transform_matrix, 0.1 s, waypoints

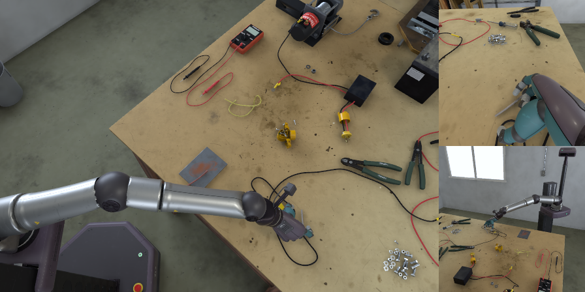R 73 -846 29, 42 -44 -80, -81 -57 -12, 44, tips 15 5 122, 15 84 118, 7 44 74, -10 40 66, -22 39 60. Camera -154 -597 1036, 44 -1 -90, -4 -100 -1
matrix: 0.405 -0.812 0.421 0.073 -0.695 -0.572 -0.435 -0.846 0.594 -0.116 -0.796 0.029; gripper: 0.044; thumb: 0.015 0.005 0.122; index: 0.015 0.084 0.118; middle: 0.007 0.044 0.074; ring: -0.010 0.040 0.066; little: -0.022 0.039 0.060

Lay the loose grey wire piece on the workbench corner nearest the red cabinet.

matrix: 0.480 -0.809 0.340 0.054 -0.673 -0.588 -0.449 -0.859 0.563 -0.014 -0.826 0.028; gripper: 0.029; thumb: 0.015 0.016 0.106; index: 0.016 0.074 0.108; ring: -0.009 0.040 0.066; little: -0.021 0.039 0.060
